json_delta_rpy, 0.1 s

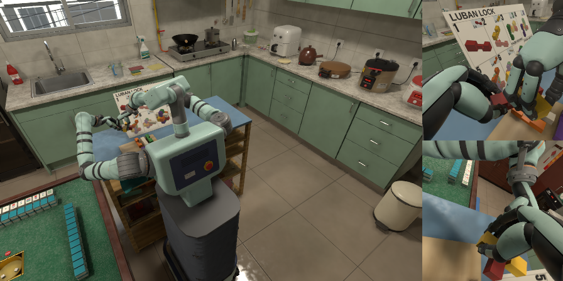R 511 147 163, -11 10 -99, 51 86 3, 15, tips 14 25 104, 19 53 105, 3 54 104. L 564 170 153, -33 -56 -76, -87 50 1, 16, tips 14 -24 104, 20 -51 105, 4 -52 105. Base. Camera -668 349 927, 65 -44 -62, -57 -82 -1

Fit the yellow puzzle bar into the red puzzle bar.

{"right": {"position": {"x": 0.3, "y": 0.0, "z": 0.1}, "rotation": {"roll": -0.1, "pitch": 0.6, "yaw": 0.0}, "grip": 0.03, "thumb": {"thumb_x": -1.0, "thumb_y": -18.0, "thumb_z": 6.0}, "index": {"index_x": 2.0, "index_y": 12.0, "index_z": 4.0}, "middle": {"middle_x": 0.0, "middle_y": 4.0, "middle_z": 2.0}}, "left": {"grip": 0.01}}
